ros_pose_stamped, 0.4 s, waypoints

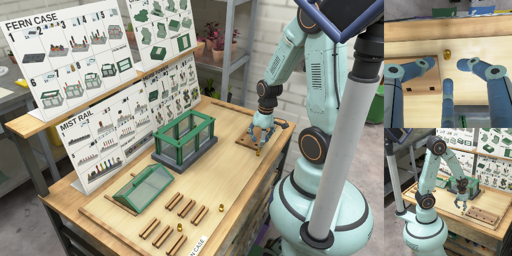R 238 -159 89, 0 0 -100, 56 83 0, 36, tips 0 -30 146, 21 12 146, -20 12 146. Base. Camera -25 793 810, 44 -69 -57, -84 -54 0
pose: {position: {x: 0.2382, y: -0.1586, z: 0.0892}, orientation: {x: -0.293, y: -0.956, z: 0.000, w: 0.001}}
gripper: {position: 0.0356}
thumb: {thumb_x: 0.0000, thumb_y: -0.0305, thumb_z: 0.1462}
index: {index_x: 0.0205, index_y: 0.0120, index_z: 0.1458}
middle: {middle_x: -0.0200, middle_y: 0.0115, middle_z: 0.1458}
base: {forward: 0.0000, left: 0.0000, turn_left: 0.000}

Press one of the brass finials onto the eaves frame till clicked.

pose: {position: {x: 0.2368, y: -0.1588, z: 0.0590}, orientation: {x: -0.294, y: -0.956, z: 0.001, w: 0.000}}
gripper: {position: 0.0328}
thumb: {thumb_x: 0.0000, thumb_y: -0.0275, thumb_z: 0.1466}
index: {index_x: 0.0208, index_y: 0.0120, index_z: 0.1463}
middle: {middle_x: -0.0213, middle_y: 0.0122, middle_z: 0.1464}
